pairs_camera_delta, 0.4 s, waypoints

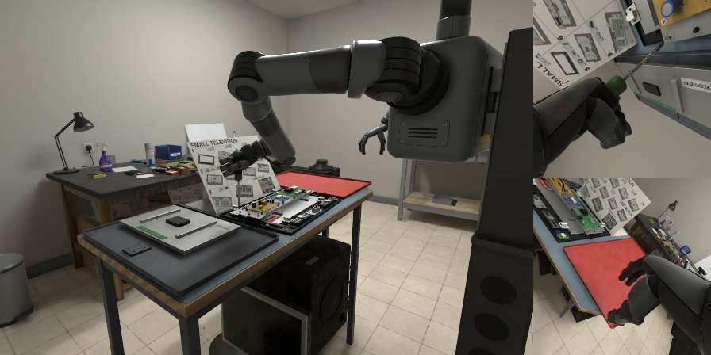R 507 -124 1379, 1 98 22, -97 -4 22, 63, tips 16 7 123, 27 86 125, 6 86 125, -16 86 121. L -149 -14 935, -69 36 -63, 59 -23 -77, 0, tips 23 -35 94, 25 -41 68, 6 -39 65, -13 -36 59. Base. Camera 370, -1 -98 -22

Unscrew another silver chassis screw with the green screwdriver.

R: position x=+0 y=+0 z=+0 rotation rx=+0.0 ry=+0.0 rz=+0.0 grip=-1 thumb thumb_x=+0 thumb_y=+1 thumb_z=+0 index index_x=+0 index_y=-1 index_z=+0 middle middle_x=+0 middle_y=+1 middle_z=+0 ring ring_x=+0 ring_y=+0 ring_z=+0 | L: position x=-10 y=-3 z=+19 rotation rx=+0.2 ry=+17.3 rz=+3.9 thumb thumb_x=+0 thumb_y=-1 thumb_z=-1 index index_x=+0 index_y=+0 index_z=-2 middle middle_x=+0 middle_y=-2 middle_z=-7 ring ring_x=+0 ring_y=-1 ring_z=-1 | base forward=+0 left=+0 turn_left=+0.0
